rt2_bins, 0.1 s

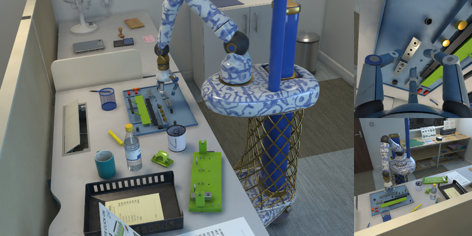R 353 -240 77, -1 0 -100, 100 0 -1, 52, tips 0 -34 147, 29 17 147, -29 17 147. Base. Camera 637 1586 1106, -15 -83 -54, -97 22 -6

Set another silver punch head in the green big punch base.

0 128 128 128 128 128 128 162 128 128 128 128 128 128 128 128 128 128 128 128
